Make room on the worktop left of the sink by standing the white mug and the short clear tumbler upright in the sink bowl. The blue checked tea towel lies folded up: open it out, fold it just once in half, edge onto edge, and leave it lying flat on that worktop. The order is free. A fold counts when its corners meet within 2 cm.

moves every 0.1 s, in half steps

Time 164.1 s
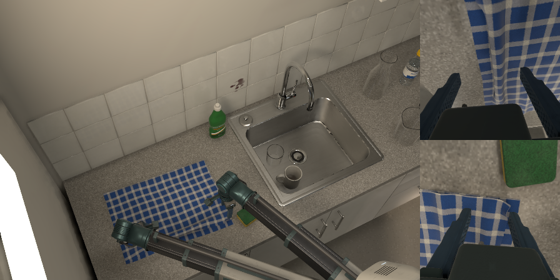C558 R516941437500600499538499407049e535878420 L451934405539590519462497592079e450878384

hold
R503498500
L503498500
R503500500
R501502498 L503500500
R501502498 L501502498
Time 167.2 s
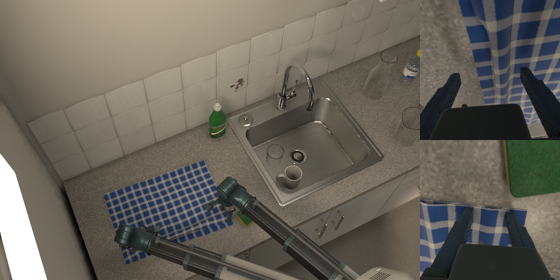C558 R516951437500600500538500407044e535888420 L451945404539590519462497592079e450888384

hold
hold
R502500497500500500497
R502500497500500500493
R503500495
hold
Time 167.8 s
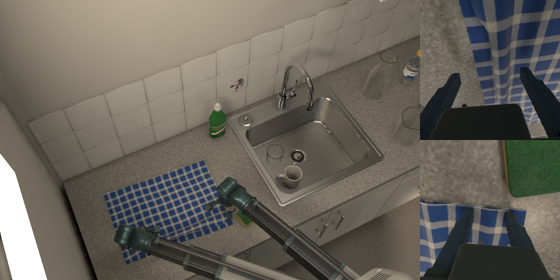C558 R516951437500600500538500407038e535889420 L451945404539590520462497592079e450889384

R502500497500500500497
R502500497498500499494 L502498501
R503500495
R502500497499500502497
R503500495
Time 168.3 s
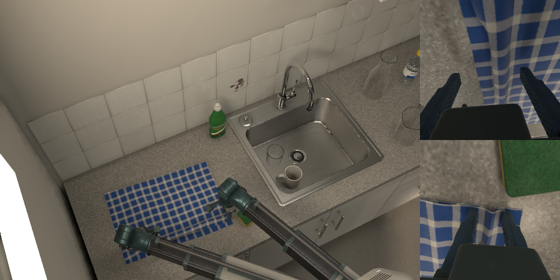C558 R516951436500600500538500407031e535889419 L451945404539590520462497592079e450889384

R503500495498500499500
hold
hold
R503498495
R503496495 L502496501
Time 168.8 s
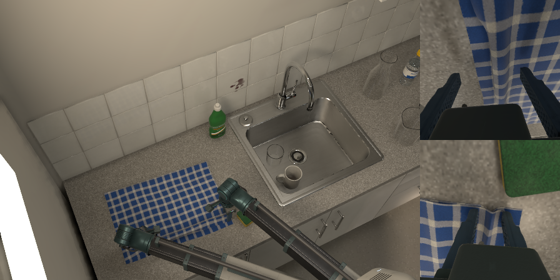C558 R517951436500600500537500407031e535889419 L451945404539590520462497592079e450889384

R503494495 L502494501
hold
hold
R502496497
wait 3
R501498498
L501498498
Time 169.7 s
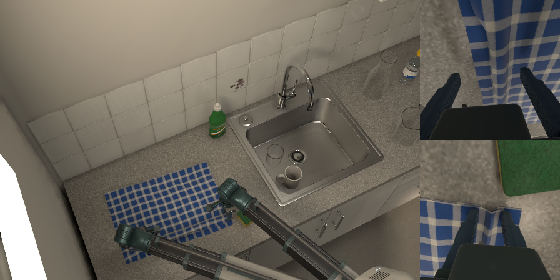C558 R517951436500600499538499407030e535888419 L451945404539590519462497592079e450888384

hold
R501496498 L501496498
hold
hold
L503496500
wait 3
R503498500
L501498498
hold
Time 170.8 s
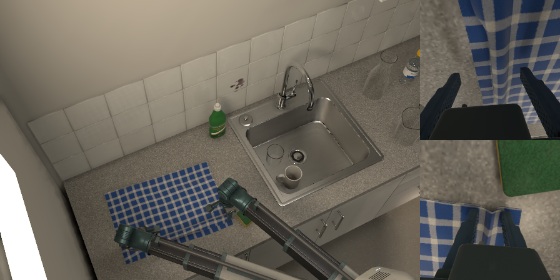C558 R517951436500600499538499407030e535888419 L451945404539590519462497592079e450888384

hold
hold
R501498498500500500503
R502498497500500500507
R503498495
R503498495500500500504
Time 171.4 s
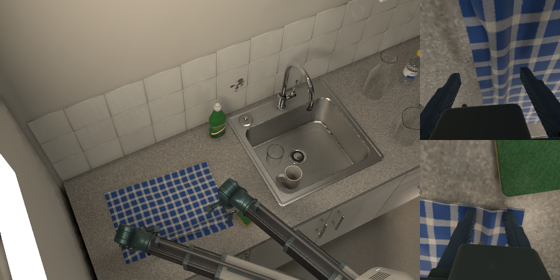C558 R517951435500600499538500407040e536888418 L451945404539590519462497592079e450888384

R503498495
R503498495498500499504
R503498492
R502498494500500500504
R505498493
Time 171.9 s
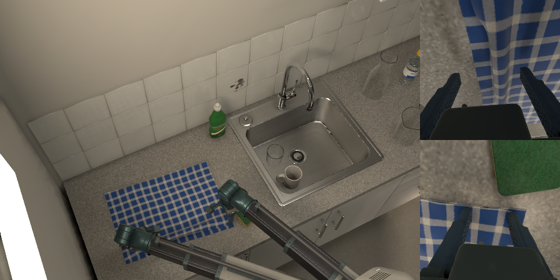C558 R517951434500600500538500407048e536888417 L451945404539590519462497592079e450888384

R503498495500500500504
R505498493
R505498493
hold
hold
hold
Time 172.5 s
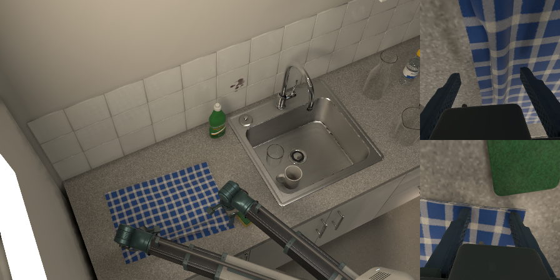C558 R518951433500600500537500407051e537888416 L451945404539590519462497592079e450888384

L510500510499500502493
L522502521497500505481
L531504532493500507500
L533506536493502507480
L530504537494502508500
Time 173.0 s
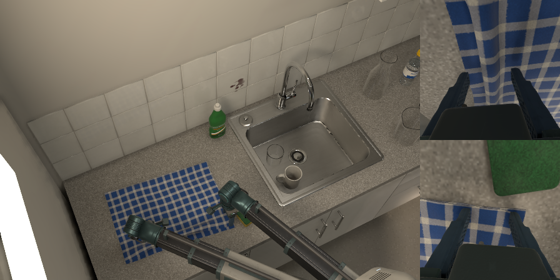C558 R518951433500600500537500407051e536888416 L457946411535592515463499593055e457888391

L524502532495500507500
L517500527
L511500525498500503500
L505500521499500504500
L500500517498500506500
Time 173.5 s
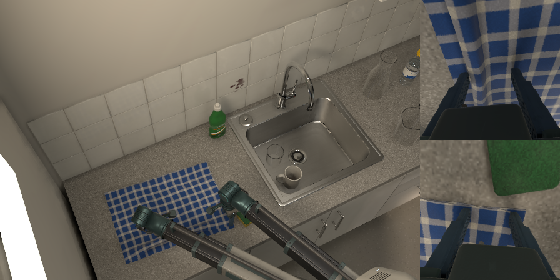C558 R518951433500600500537500407051e536888416 L460947418532594513463500593055e462888398

L497502515498500506500
L496502516498500506500
L496502516498500506500
L497500515498500506500
L497500508
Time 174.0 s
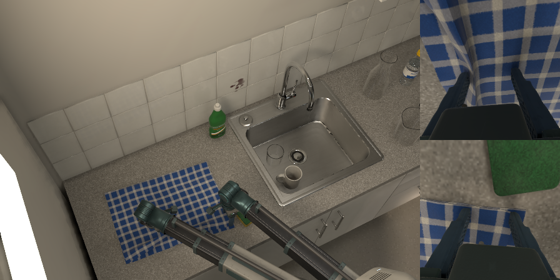C558 R518951433500600500537500407051e536888416 L459949422527596511463500593055e464888402

L499498502499500502500
hold
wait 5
L500498500499500502500
L500500500497500505500
L502502501496500509500
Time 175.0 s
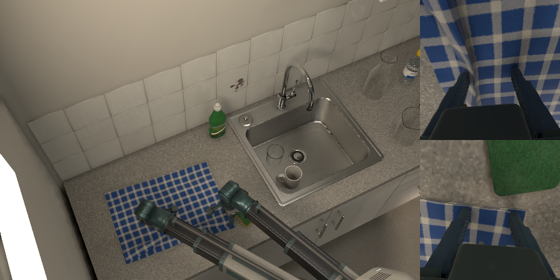C558 R518951433500600500537500407051e536888416 L458949422525596510463500593055e464888403

L502504501495500511500
L502502501495500511500
L502502501496500509500
L500502500496500509500
L500502500496500509500
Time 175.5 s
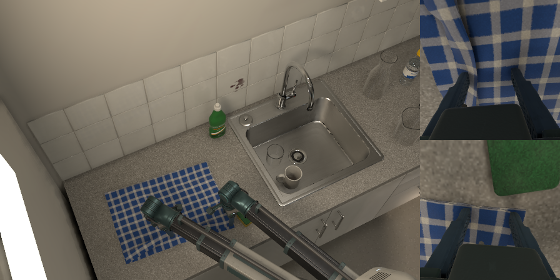C558 R518951433500600500537500407051e536888416 L458950422516599505463501593055e469888405

L502500501496500509500
L503500500496500512500
L501500498496500512500
L500500497496500509500
L501498498497500508500
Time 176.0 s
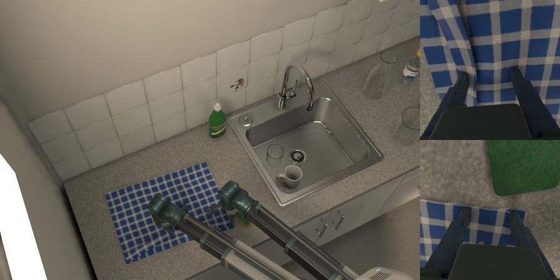C558 R518951433500600500537500407051e536888416 L458951422507600502462501593055e474888407

L501498498
hold
hold
hold
L500496500504500491490
L501494498508500481500
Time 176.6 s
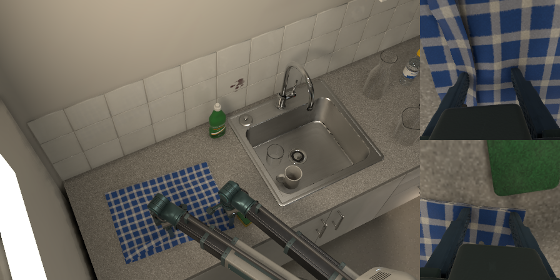C558 R518951433500600500537500407051e536888416 L458951422509600503462501593055e474888406

L501492498507500480500
L502492497506500485500
L503494495
L505496493
L503498495498500503500
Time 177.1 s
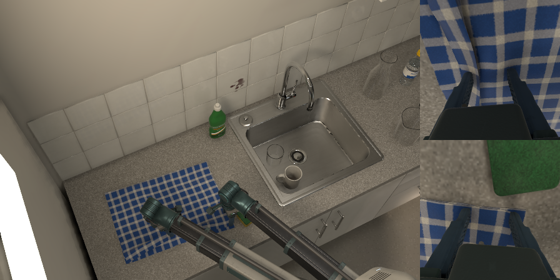C558 R518951433500600500537500407051e537888416 L459950421518598506463501593045e469888404

L501500498497500508500
L501502498495500514504
L503502500494500515500
L503500500493500517500
L502500501493500517500
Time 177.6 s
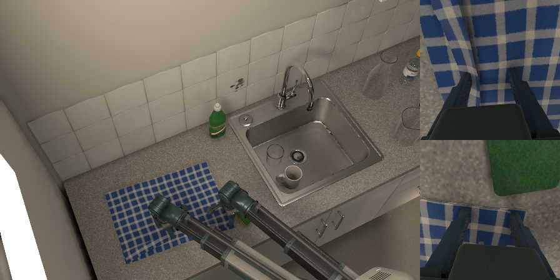C558 R518951433500600500537500407051e536888416 L459951421506600501462501593048e475888405

hold
L502498501499500504497
hold
hold
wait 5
R502500497 L501500498
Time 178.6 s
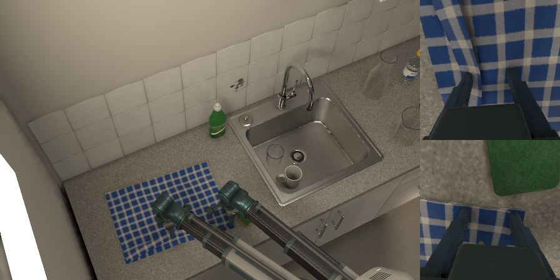C558 R518951433500600500537500407051e536888416 L459951421502600500463501593046e478888406

hold
hold
hold
L500498500
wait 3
R502498497498500503500 L500498500498500499505
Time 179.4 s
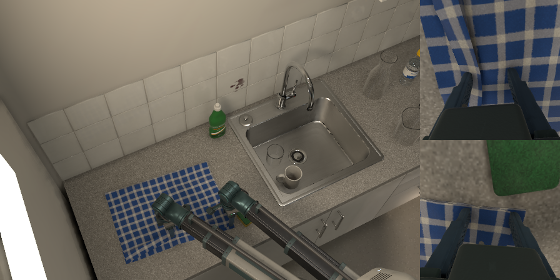C558 R518951433500600500537500407051e536889416 L459951421502600500463500593045e478889406

R502498497495500507500 L500498500498500499510
R502498497496500509500 L501498498
R502498497495500511500 L502498497500500500511
R501498498495500511500 L503498495
R503496500494500508500 L503498495498500499506
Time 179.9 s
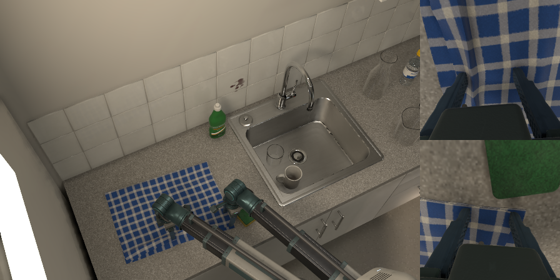C558 R518951433491600496538500407052e541889418 L459951420502600500463501593064e478889406

R501496498497500505500 L505498493
R500498500 L503498495500500497505
L505498493
L505498493498500499506
L506498492
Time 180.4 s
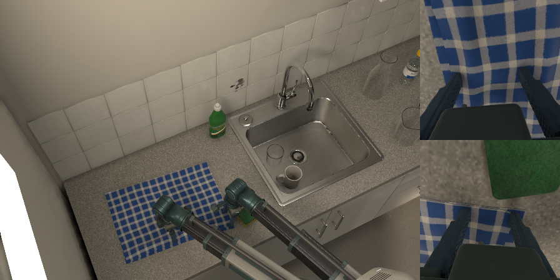C558 R518951433490599495538499407052e542889418 L460951419502600500463501593075e479889405

L505498493498500499505
L504498491
L503498492
L504498491
L504498491
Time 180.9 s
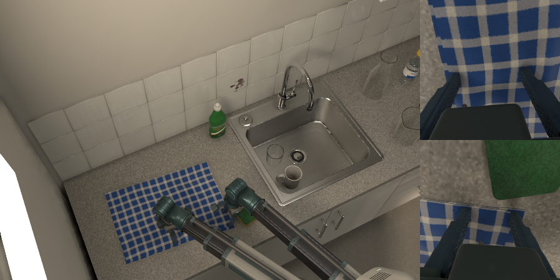C558 R518951433490599495538499407052e542889418 L460951418502600500463501593079e479889404

L503498492
hold
hold
R501494498 L503494495
R501480498e500484500 L503480495e498484499
R501466498e500468500 L502464497e497468500
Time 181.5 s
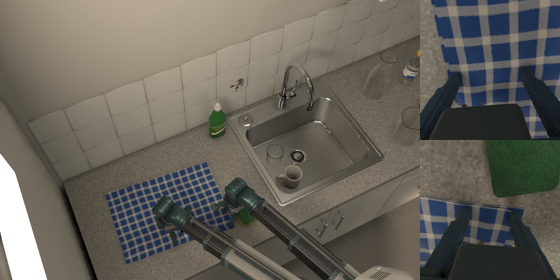C558 R517949433490599495538499407052e542887418 L460949417502600499463501593080e480887403

R503456500e499460502 L502456497e497460500
R503464500e499468502 L501464498e497468500
R501480498e499484502 L501480498e497484500
hold
hold
L503496500
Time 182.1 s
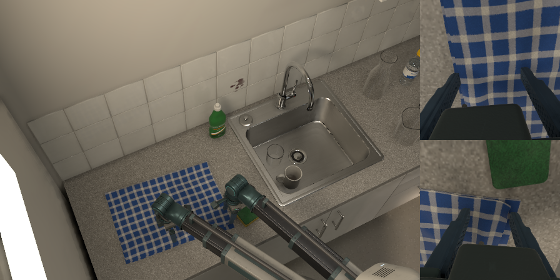C558 R518944433490599495538499407052e542881418 L460944417503600499463502593080e480881403

R503496500
L504496501501500498496
R503494500498500506500 L516496502503500495500
R501492498496500512500 L529494504504500491487
R501490498493500517500 L547492507508500486500
R501486498490500520500 L559490508508500481482
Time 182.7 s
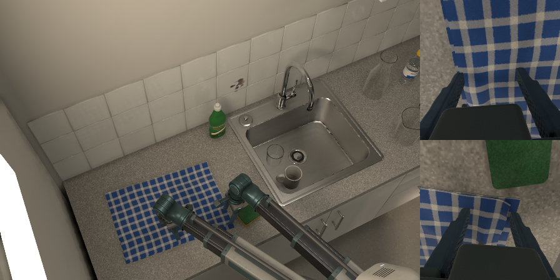C558 R518943433483598492538499407052e546881419 L466944418509600502463501593067e481881402

R501484498491500523500 L566488508510500480500
R501482498491500523500 L566488508510500480495
R501482498492500521500 L557486506508500481500
R501482498493500517500 L547486507507500483497
R503486500496500512500 L534488504505498489500
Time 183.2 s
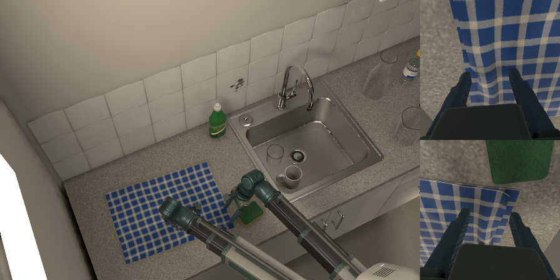C558 R518939433465592485538499407052e556881423 L481942420526596510463501593050e486881399

R502490501497500508500 L525492503503498492500
R501492498 L514494500
R501496498499500502500
R501496498
hold
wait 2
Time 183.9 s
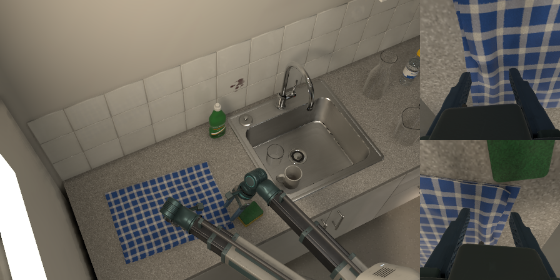C558 R517938433462591483538499407052e558881424 L484941420529595511462501593050e487881399

R503502500 L501502498
R501514498e500518500 L501514498e497518500
R501528498e500532500 L501528498e497532500
R501536498e500538500 L501534498e497538500
R503528500e500532500 L503528500e497532500
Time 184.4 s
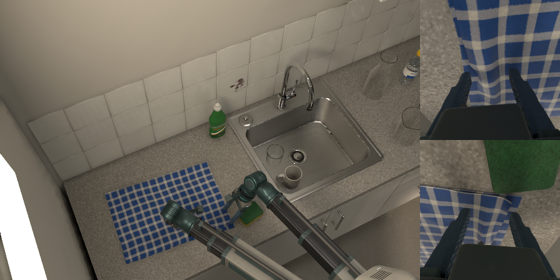C558 R518945433462591483538499407052e558886424 L484947420529595511462501593050e487886399

R501514498e500518500 L503514500e497518500
R501500498
hold
hold
hold
L505494503501502498500
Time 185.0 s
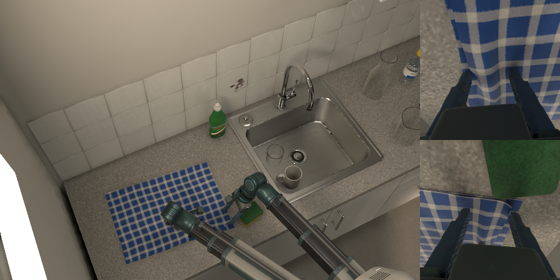C558 R517946433462591483538499407052e558889424 L484948420529595511462501593050e487889399

L510494507
L509496511502502501500
L507498515500500503500
L502500514498500506500
L501500513497500508500
